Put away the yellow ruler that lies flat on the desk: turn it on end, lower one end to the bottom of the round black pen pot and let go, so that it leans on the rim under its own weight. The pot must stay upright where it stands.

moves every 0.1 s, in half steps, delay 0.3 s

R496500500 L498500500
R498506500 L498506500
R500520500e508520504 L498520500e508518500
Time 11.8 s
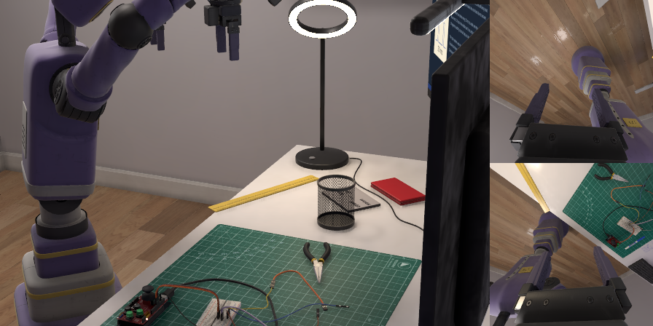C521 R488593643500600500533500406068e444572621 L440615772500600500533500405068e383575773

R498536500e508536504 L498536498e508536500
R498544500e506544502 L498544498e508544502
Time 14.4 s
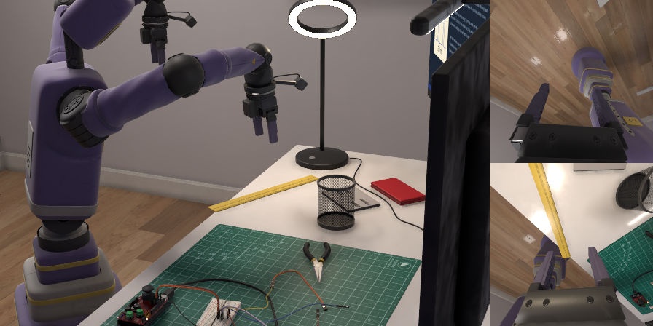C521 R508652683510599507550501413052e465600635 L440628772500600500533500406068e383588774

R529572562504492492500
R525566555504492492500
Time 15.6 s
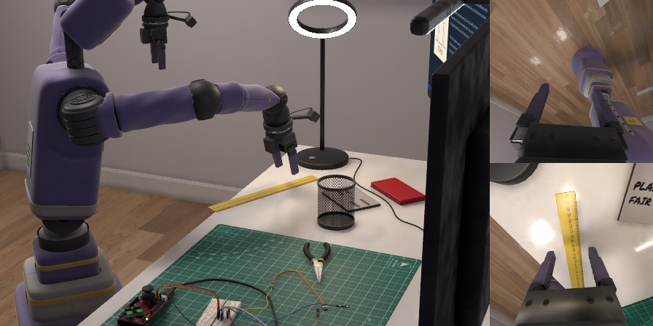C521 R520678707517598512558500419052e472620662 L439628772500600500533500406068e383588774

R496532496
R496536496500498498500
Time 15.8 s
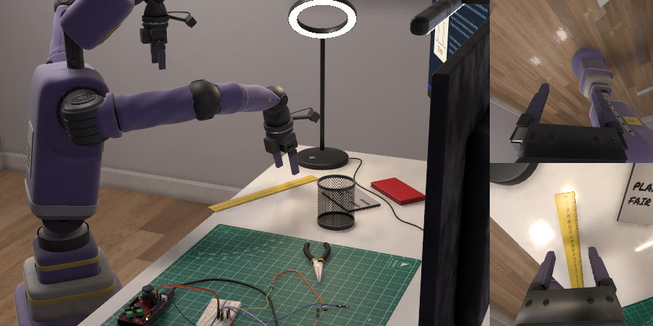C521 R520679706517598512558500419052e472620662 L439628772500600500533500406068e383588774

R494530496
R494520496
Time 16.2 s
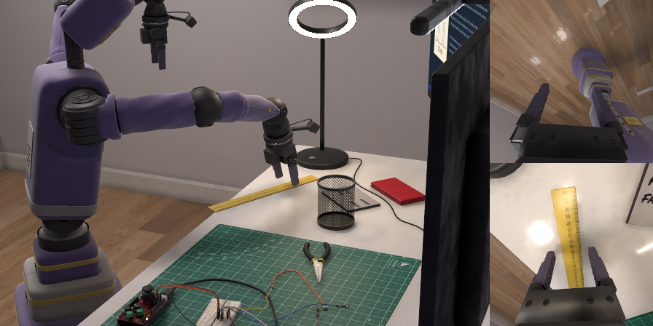C521 R520685706517598512559500419052e472624662 L439628772500600500533500406068e383588774

Re499506514
R496504498
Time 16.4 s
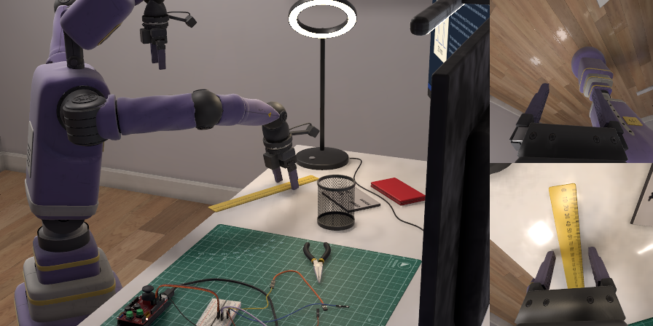C521 R520689706517598512559500419052e472625662 L439628772500600500533500406068e383588774

hold
hold
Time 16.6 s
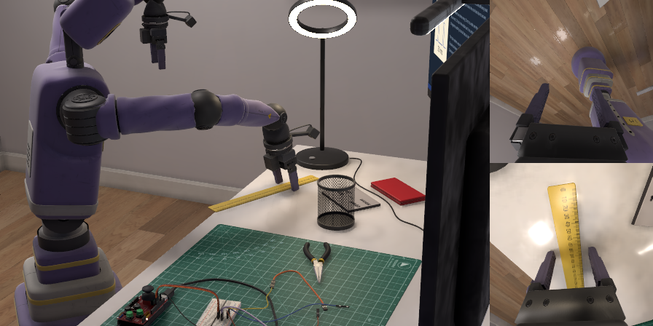C521 R520689706517598513559500419052e472626663 L439628772500600500533500406068e383588774

R496504498500500500460
R496504498500500500460
R496504498500500500460
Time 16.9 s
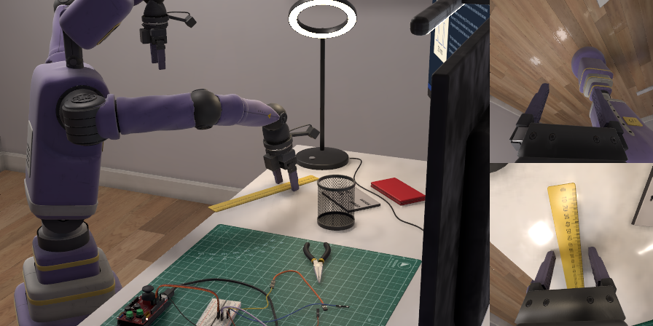C521 R520689706517598513559500419052e472626663 L439628772500600500533500406068e383588774

R496504498500500500460
hold
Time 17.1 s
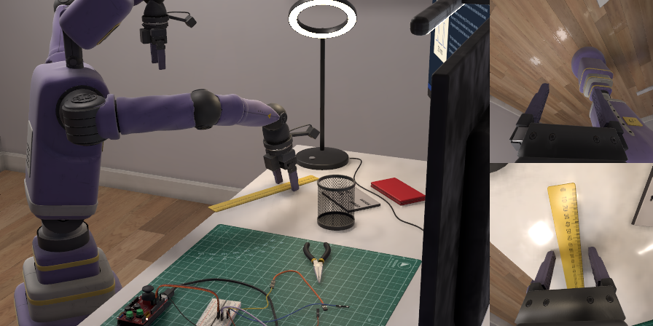C521 R520689706517598513559500419052e472626663 L439628772500600500533500406068e383588774

hold
R496502498
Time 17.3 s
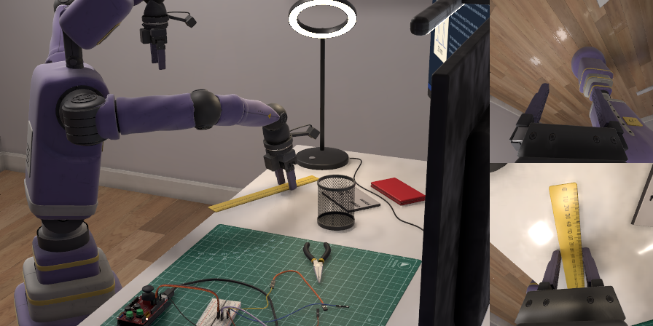C521 R520689706517598513559500419034e472626664 L439628772500600500533500406068e384588774

R496490498
R496472498
R494446498
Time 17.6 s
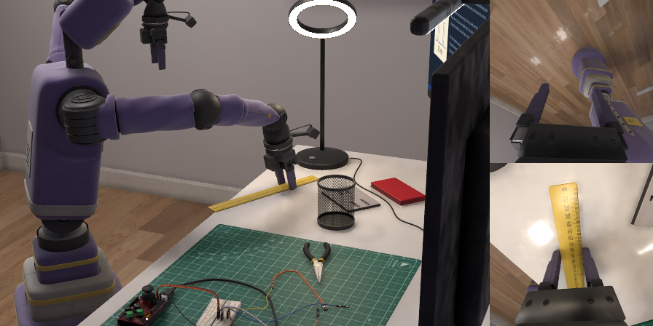C521 R520689706517598512559500419033e472626664 L439628772500600500533500406068e384588774

R494434496
R494444496
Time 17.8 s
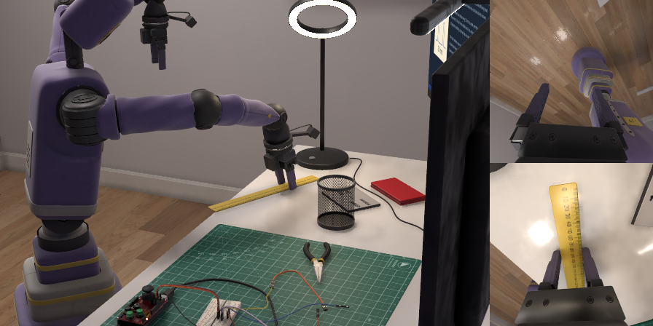C521 R520689706517598512559500419033e472625663 L440628772500600500533500406068e383588774

R496462496
R496480496
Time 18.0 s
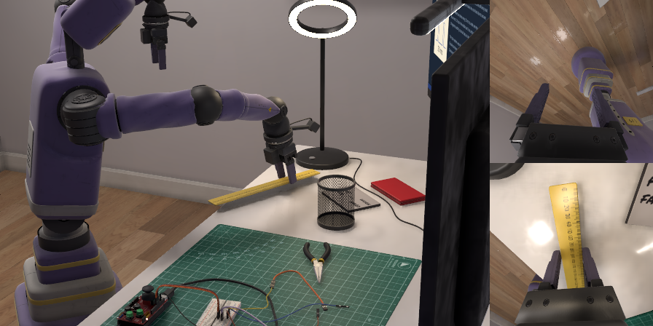C521 R520683707517598513559500419033e472622662 L440628772500600500533500406068e383588774

R496492498
hold
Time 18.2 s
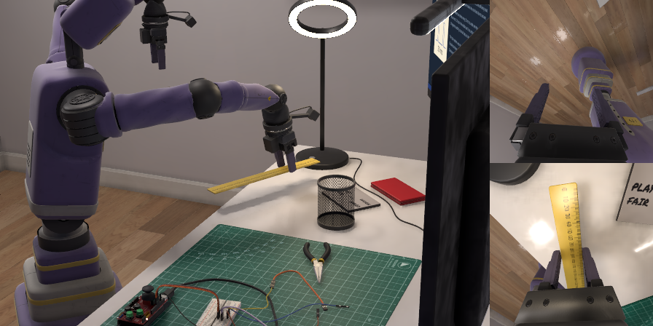C521 R520676706517598513559500419033e472618661 L439628772500600500533500406068e383588774

hold
hold
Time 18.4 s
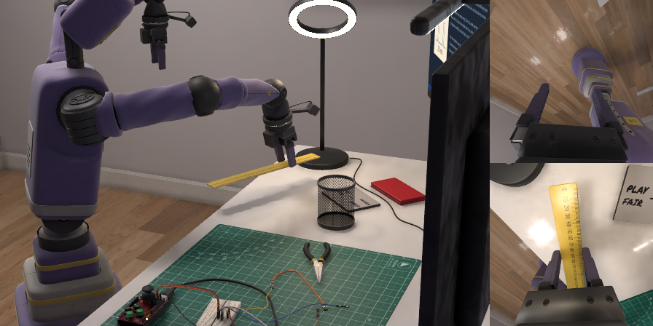C521 R520674706517598512559500419033e472617661 L439628772500600500533500406068e383588774

hold
R494498494
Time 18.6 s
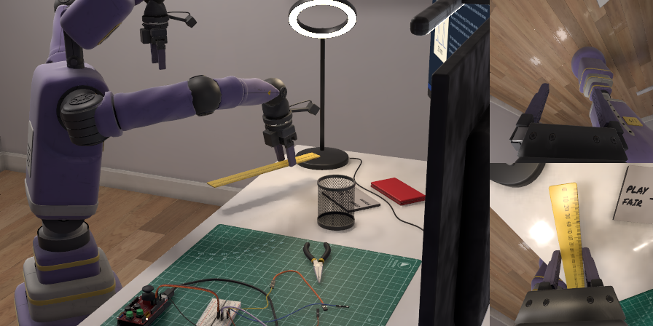C521 R520674706517598512559500419033e472617661 L439628772500600500533500406068e383588774

R492498494
R494498494
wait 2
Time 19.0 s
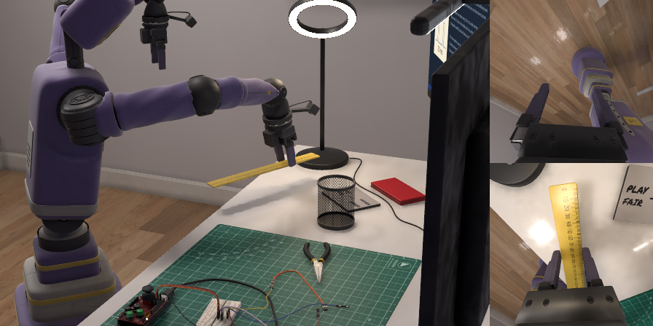C521 R520674706517598512559500419033e472617661 L439628772500600500533500406068e383588774

R496484496
R498466496500500498500e498484504
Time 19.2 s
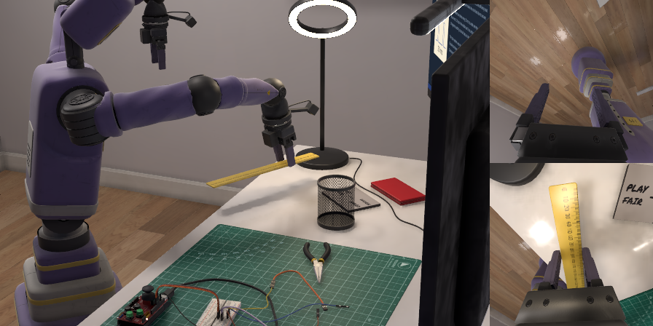C521 R519674706517598513559500419033e472617660 L439628772500600500533500406068e383588774

R500440492504500492500e495468490
R505420488511500487500e493456476
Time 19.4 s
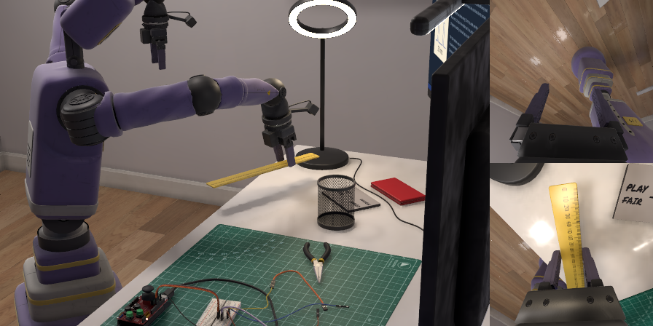C521 R519674706517598512559500419033e472617660 L439628772500600500533500406068e383588774

R513410481515500481500
R522408473519500475500
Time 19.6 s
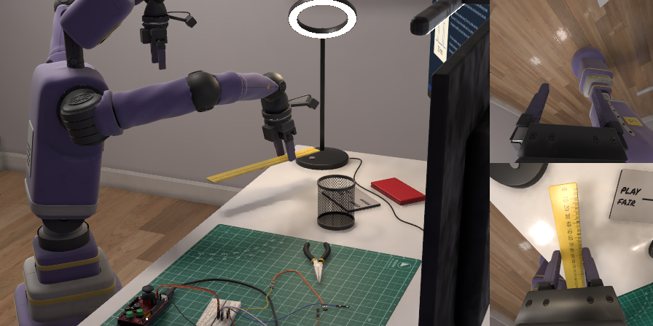C521 R520669706519597513559499419033e472615660 L439628772500600500533500406068e383588774

R528412466522500473500
R532414460520500473500
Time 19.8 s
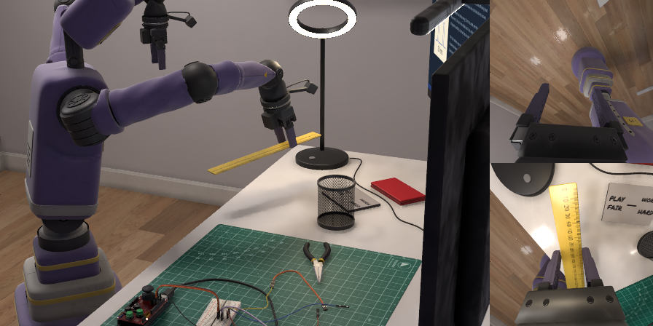C521 R521659704525595518559500419033e471609656 L439628772500600500533500406068e383588774

R535418454520500473500
R537422450522500471500
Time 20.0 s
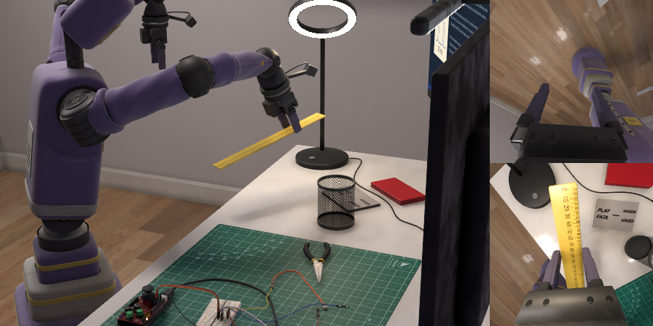C521 R523651702532592523559500419033e469604649 L439628772500600500533500406068e383588774

R541428448522500471500e488498457
R541432448520502471500
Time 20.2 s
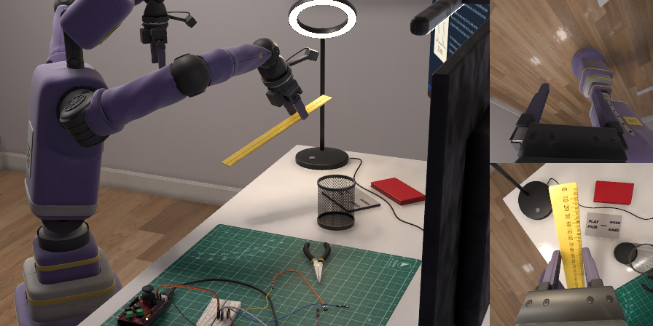C521 R528639697544584532559500419033e468602643 L439628772500600500533500406068e383588774

R539436448520502471500
R537440448522500473500
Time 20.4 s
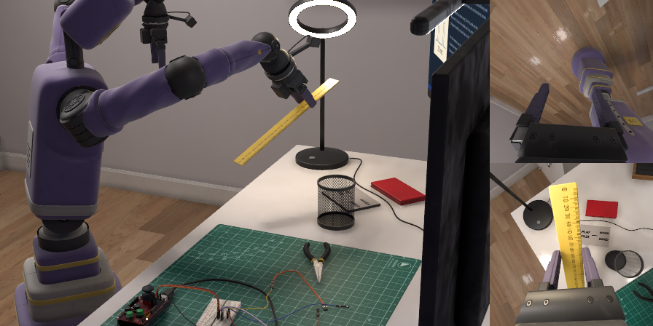C521 R532631691553576538559500419033e466601636 L439628772500600500533500406068e383588774

R537444448522500473500
R539450448522500471500
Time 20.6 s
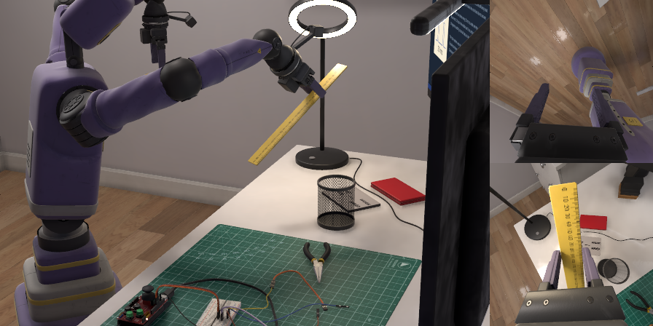C521 R537623685561566544558500419033e464601632 L439628771500600500533500406068e383588774

R537456450522500471500
R535462452520502471500
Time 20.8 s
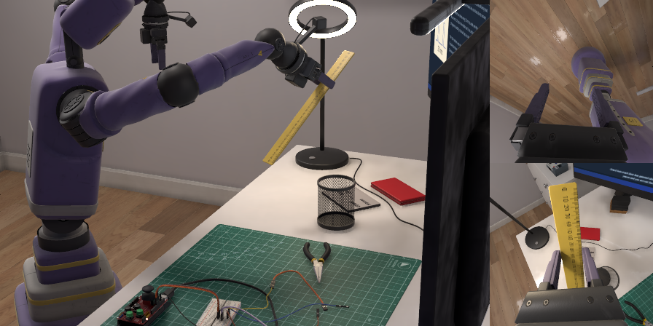C521 R542617680567556549559500419033e463602627 L440628771500600500533500406068e383588774

R531468456520502471500
R524474461522500473500
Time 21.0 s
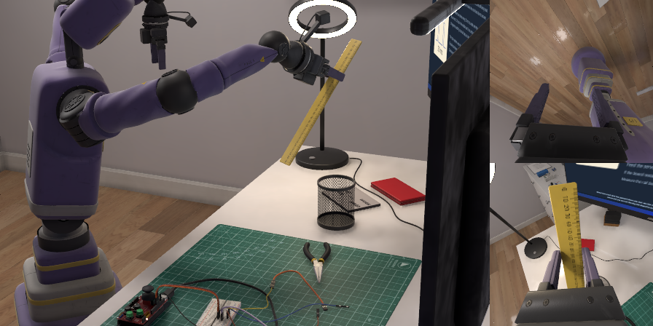C521 R546612674572544553559500419033e463605624 L440628771500600500533500406068e383588774

R518482471520500473500
R513490479517500475500
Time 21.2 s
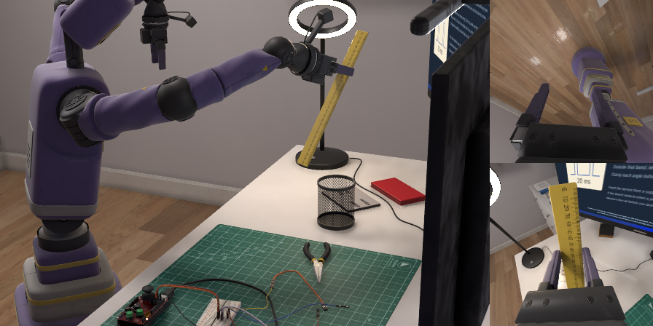C521 R550608668577532555559500419033e463608623 L440628771500600500533500406068e383588774

R507494484513500483500
R501496490509502488500
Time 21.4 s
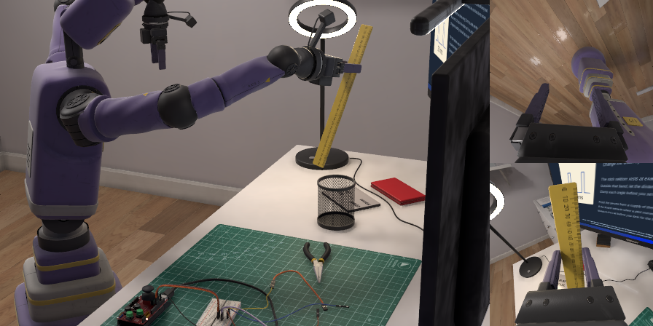C521 R553605664579519558559500419033e463611621 L440628771500600500533500406068e383588774

R498496498
R496498502502500498500
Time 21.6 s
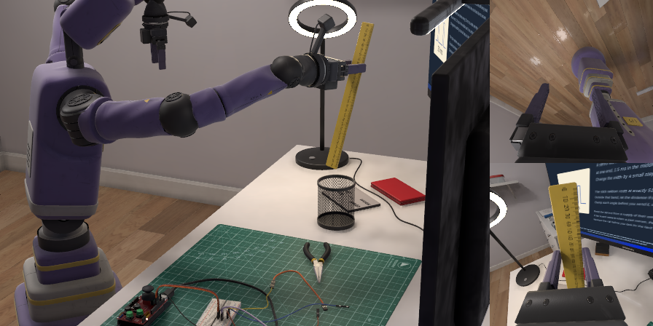C521 R555604662580511558559500419033e464615620 L440628771500600500533500406068e383588774

hold
hold
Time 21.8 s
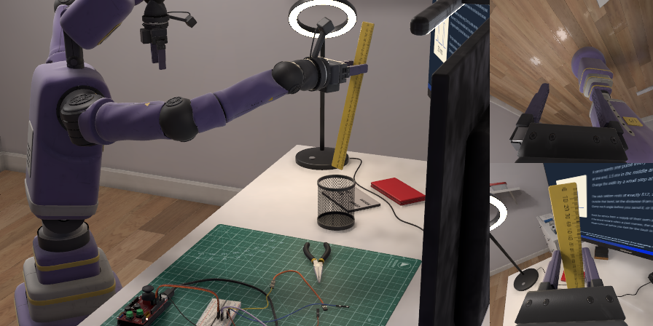C521 R556604661581504558558500419033e464617620 L440628771500600500533500406068e383588774

hold
hold
